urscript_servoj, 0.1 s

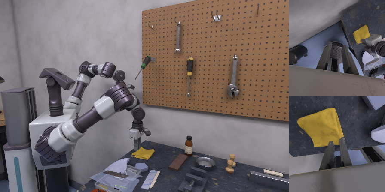R joints 127 11 -116 102 -63 34 40, 475 -46 37, -4 2 -100, -65 -76 1, 16. L joints 160 21 -123 104 -71 49 -12, 450 151 244, 21 2 -98, 6 -100 0, 30. Torso joints 450. Camera 285 -972 521, 25 95 -17, 97 -25 -1
servoj([2.2225, 0.1985, -2.0330, 1.7757, -1.1009, 0.5927, 0.6985]) # right
rq_move(215) # right
servoj([2.7856, 0.3715, -2.1492, 1.8122, -1.2457, 0.8491, -0.2111]) # left
rq_move(182) # left
set_torso([0.450])

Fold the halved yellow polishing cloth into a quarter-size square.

servoj([2.2377, 0.1828, -1.9953, 1.8501, -1.1107, 0.5547, 0.7763]) # right
servoj([2.7842, 0.3702, -2.1495, 1.8105, -1.2450, 0.8485, -0.2113]) # left
